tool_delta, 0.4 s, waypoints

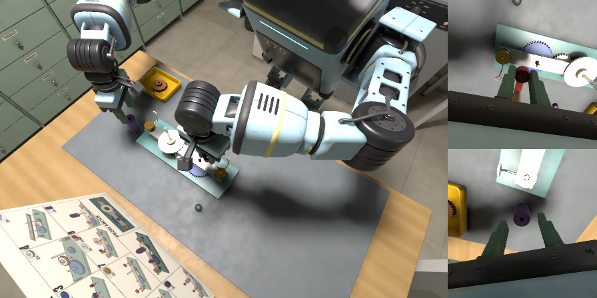R -291 570 412, 0 100 0, -8 0 -100, 50. L -45 545 254, 1 100 0, -82 0 57, 23. Base. Camera 676, 0 89 45, 100 0 0

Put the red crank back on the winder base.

R491496519500500500500 L500535533500501500490 B500500500
